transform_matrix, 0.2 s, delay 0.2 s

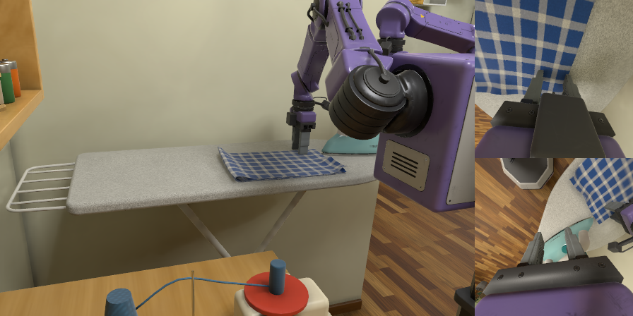R 415 -60 1082, 0 0 -100, 58 82 0, 42. L 567 100 898, 0 0 -100, 100 -6 0, 42. Camera -472 647 1256, 90 -30 -32, -30 -95 3
right matrix: -0.818 0.576 0.001 0.415 0.576 0.818 0.001 -0.060 0.000 0.002 -1.000 1.082; gripper: 0.042
left matrix: 0.055 0.998 -0.003 0.567 0.998 -0.055 -0.001 0.100 -0.001 -0.003 -1.000 0.898; gripper: 0.042

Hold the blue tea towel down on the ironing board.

left matrix: 0.055 0.998 -0.002 0.566 0.998 -0.055 -0.001 0.100 -0.001 -0.002 -1.000 0.893
